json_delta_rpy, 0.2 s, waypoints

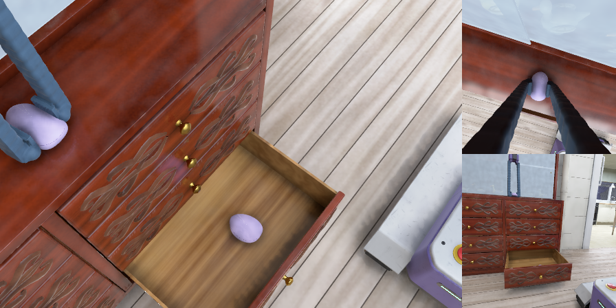R 668 -736 699, 0 0 -100, -98 -18 0, 42. Camera 737 -325 1276, -33 -27 -91, -64 77 0

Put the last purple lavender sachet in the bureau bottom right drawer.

{"arm": {"position": {"x": -1.5, "y": 11.1, "z": 26.1}, "grip": 0.21}}
